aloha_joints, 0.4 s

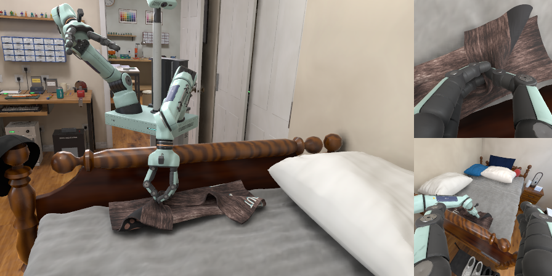R joints -10 52 55 51 -37 54 44, 710 242 1450, 30 87 -39, 94 -33 0, 152, tips 0 -92 177, 15 91 178, -15 91 178. L joints 28 55 4 51 -43 55 90, 773 606 948, 30 15 -94, 49 -87 2, 0, tips 0 16 173, 15 7 174, -15 -4 174. Torso joints 578. Camera 1598 1186 1526, -85 -42 -32, -46 89 5
[0.489, 0.959, 0.078, 0.893, -0.743, 0.963, 1.568, 0.00, 0.000, 0.016, 0.173, 0.015, 0.007, 0.174, -0.015, -0.004, 0.174, -0.169, 0.902, 0.963, 0.898, -0.648, 0.940, 0.767, 1.00, 0.000, -0.092, 0.177, 0.015, 0.091, 0.178, -0.015, 0.091, 0.178, 0.578]

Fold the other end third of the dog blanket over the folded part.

[0.485, 0.964, 0.098, 0.881, -0.769, 0.987, 1.406, 0.00, 0.000, 0.001, 0.165, 0.015, 0.017, 0.167, -0.015, 0.006, 0.169, -0.169, 0.902, 0.963, 0.898, -0.648, 0.940, 0.766, 1.00, 0.000, -0.092, 0.177, 0.015, 0.090, 0.178, -0.015, 0.091, 0.178, 0.578]
